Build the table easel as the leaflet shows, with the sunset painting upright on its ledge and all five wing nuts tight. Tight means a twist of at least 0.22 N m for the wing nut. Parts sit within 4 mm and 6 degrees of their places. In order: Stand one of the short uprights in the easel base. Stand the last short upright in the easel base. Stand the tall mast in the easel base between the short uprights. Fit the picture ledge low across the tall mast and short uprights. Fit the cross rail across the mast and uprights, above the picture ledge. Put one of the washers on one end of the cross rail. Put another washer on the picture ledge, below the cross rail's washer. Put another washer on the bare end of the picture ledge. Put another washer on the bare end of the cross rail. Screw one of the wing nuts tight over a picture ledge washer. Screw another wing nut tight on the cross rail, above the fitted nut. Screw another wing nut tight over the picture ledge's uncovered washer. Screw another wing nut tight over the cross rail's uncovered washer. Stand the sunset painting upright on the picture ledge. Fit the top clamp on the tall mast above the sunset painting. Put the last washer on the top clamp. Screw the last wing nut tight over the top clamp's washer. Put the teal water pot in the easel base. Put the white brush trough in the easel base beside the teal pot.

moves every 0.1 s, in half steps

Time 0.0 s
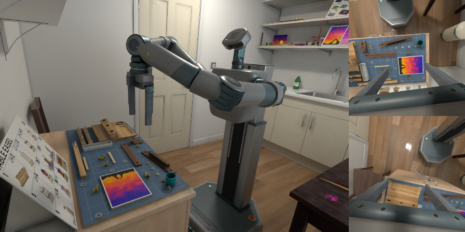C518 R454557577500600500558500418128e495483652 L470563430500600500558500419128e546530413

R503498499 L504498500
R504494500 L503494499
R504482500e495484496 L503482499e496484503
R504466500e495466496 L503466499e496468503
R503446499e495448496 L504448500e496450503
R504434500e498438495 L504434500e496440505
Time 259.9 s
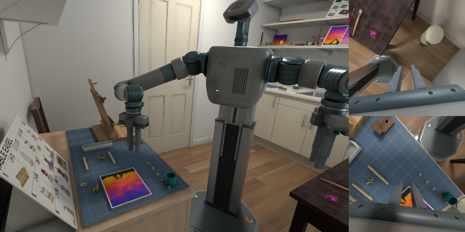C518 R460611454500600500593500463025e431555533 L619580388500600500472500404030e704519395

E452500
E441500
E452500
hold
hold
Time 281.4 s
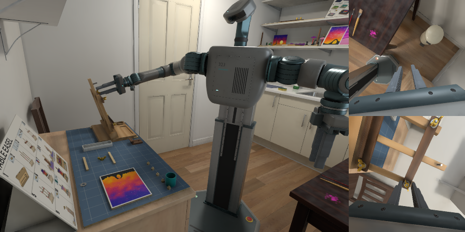C518 R380565561418528450491407464045e505528640 L619580388500600500472500404030e703519395

R501498503
R503498503520494511500
R508496507556482534500
R514494509593468557500
R521492513616460569500
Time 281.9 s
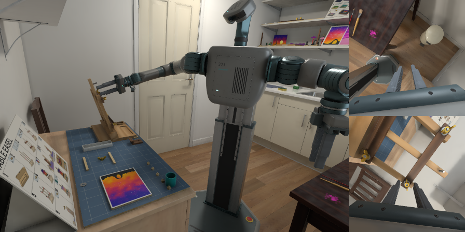C518 R381565562418528451507418443046e505526640 L619580388500600500472500404030e703519395

R523490514625458574500
R521492512626458577500
R514494507626458577500
R509496505626458577500
R503498503627458575500
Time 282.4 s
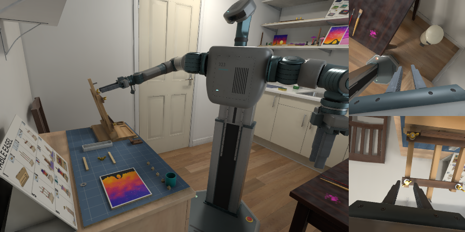C518 R384564564418528450553506415046e507519642 L619580388500600500472500404030e703519395

R502498501627458575500e487456500
R502498501625458574500e480454497
R502498501624458576500
R502498501624456576500e475440493
R502498501626456577500
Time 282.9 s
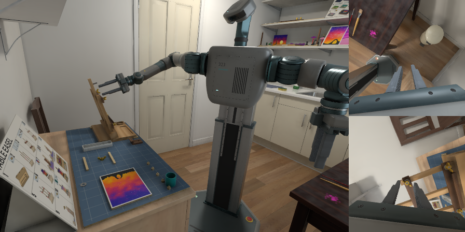C518 R384564564418528451543588478046e504510641 L619580388500600500472500404030e703519395

R502498501626456577500
R500500500626458577500
R500498500624458576500
R503498499624458576500
R503498499626458577500
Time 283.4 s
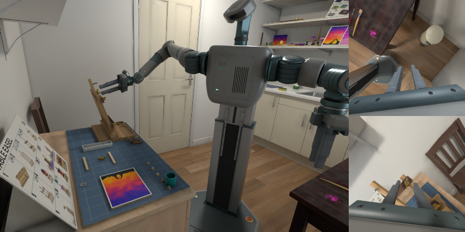C518 R384564564418528450487575564046e492490635 L619580388500600500472500404030e704518395

R502498501626458577500
R502498501626458577500
R502500501626458577500
R502500501626458577500
R502498501626458577500
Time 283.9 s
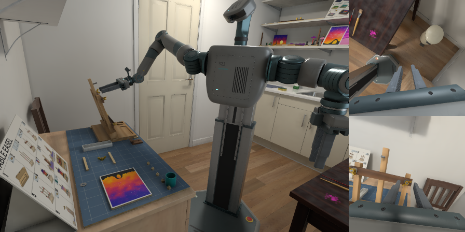C518 R384564563418528450445482581046e480476625 L619580388500600500472500404030e704518395

R498500499626458577500
R491502497626458577500e454472455
R484504490626456577500e452480454
R477506488626458577500
R479504487609464565500
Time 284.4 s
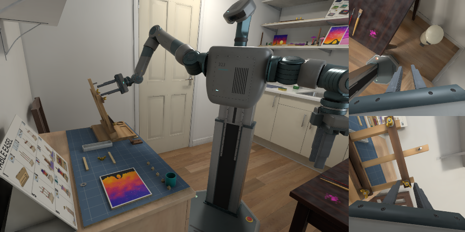C518 R382564562418527450463408511046e470470616 L619580388500600500472500404030e703519395

R486504491572476544500
hold
hold
hold
hold
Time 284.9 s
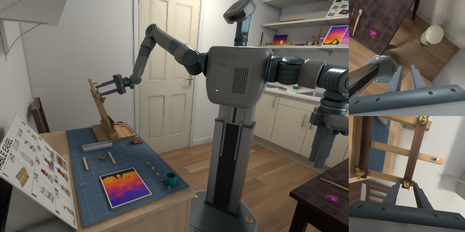C518 R380565561418528450481404478046e466469612 L619580388500600500472500404030e704519395

R502498501500500500460
R502498501500500500460
R501498503500500500462
R501498503
R501498503494502498500
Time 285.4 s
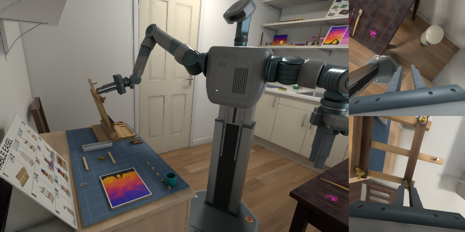C518 R380565561418528450481404478014e466469612 L619580388500600500472500404030e704519395

R501498503463514479500
R502498501424526455500
R502498501392536433500
R501498503377542426500
R501498503372544423500
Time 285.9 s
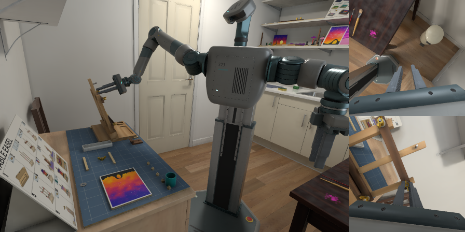C518 R380565561418528450450422539014e470472617 L619580388500600500472500404030e704519395

R501498503370544422500e545542549
R501498503370544422500
R501498503370544422500
R501498503372544423500
R501498503372544423500e555568550
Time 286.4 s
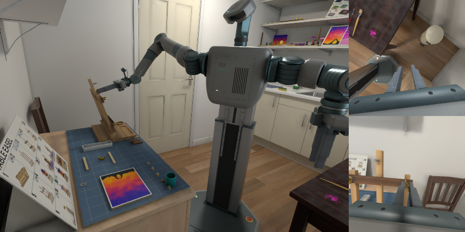C518 R380565561418528450453516587014e480482627 L619580388500600500472500404030e704519395

R501498503372544422500
R501498503370544424500
R501498503370544424500
R501498503370544422500
R501498503372544423500
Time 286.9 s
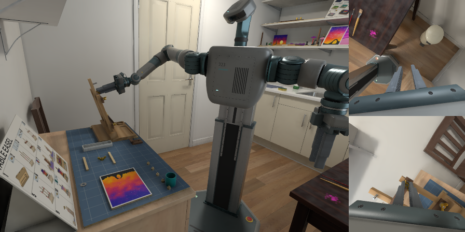C518 R380565561418528450508592538014e492499637 L619580388500600500472500404030e703519395

R501498503372544423500
R501498503372544422500
R501498503372544422500
R502498501372544422500
R501498503372544422500
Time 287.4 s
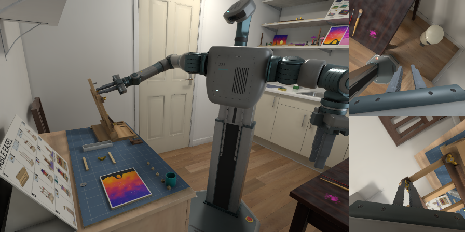C518 R380565561418528450554566448014e500515640 L619580388500600500472500404030e703519395

R502498501372544422500
R502498501372544422500
R501498503372544423500
R501498503372544423500
R501498503372544423500
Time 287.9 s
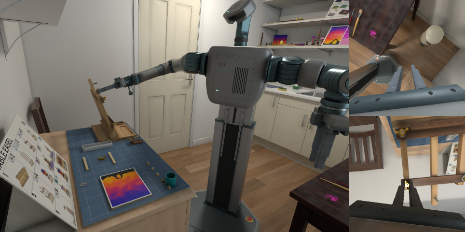C518 R380565561418528450540467415014e503523640 L619580388500600500472500404030e703519395

R502498501377542426500
R502498501409530446500
R502498501447518469500
hold
hold
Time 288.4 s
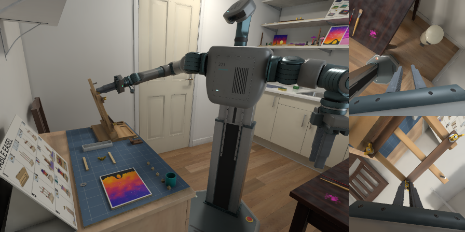C518 R380565561418528450510421439014e504528640 L619580388500600500472500404030e703519395

hold
R502498501500500500532
hold
hold
hold
R501498503505498504500
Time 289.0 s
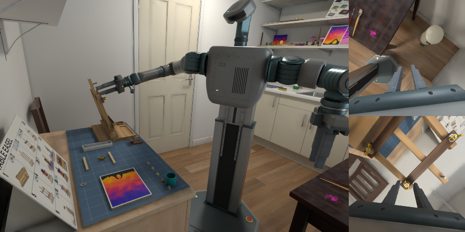C518 R380565561418528450510421439046e504527640 L619580388500600500472500404030e703519395

R505496504537488523500
R510494508575474547500
R517492512606464566500
R523490514621460573500
R523492514624458576500e511458506
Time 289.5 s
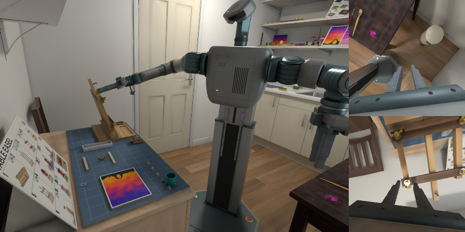C518 R382564563418528450544477413046e506523641 L619580388500600500472500404030e703519395

R518492510626458577500e506454506
R511496506627458575500e499458504
R506498502627458575500e492464499 Le500508500
R502498501626458577500e486462497 Le498498499
R502500501626458577500
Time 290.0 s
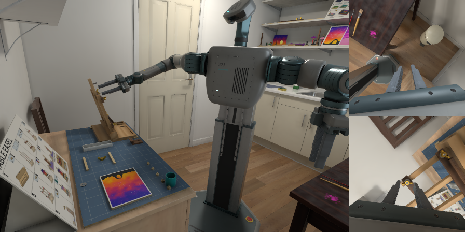C518 R384564563418528451552572454046e505515641 L619580388500600500472500404030e703520395

R502500501626458577500
R502498501626458577500
R502496501627456575500
R502498501625456574500
R502498501624458576500
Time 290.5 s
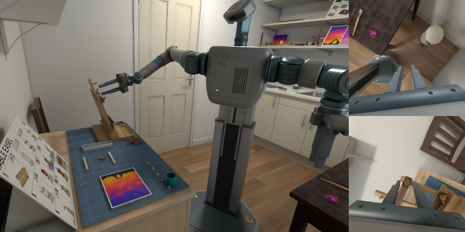C518 R384564564418528450504589544046e499501639 L619580388500600500472500404030e703519395

R503498499624458576500
R502498501626458577500
R501498498626458577500
R500500500626456577500
R502500501626456577500
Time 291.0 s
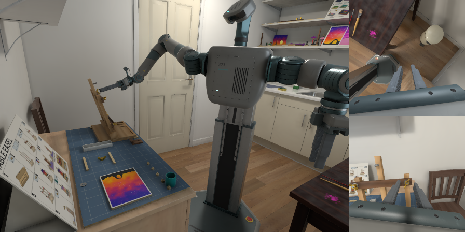C518 R384564563418528450451511587046e486482630 L619580388500600500472500404030e703519395

R502498501626458577500
R501498503626458577500
R502498501626458577500
R502498501626458577500
R495500496626458577500e457472458
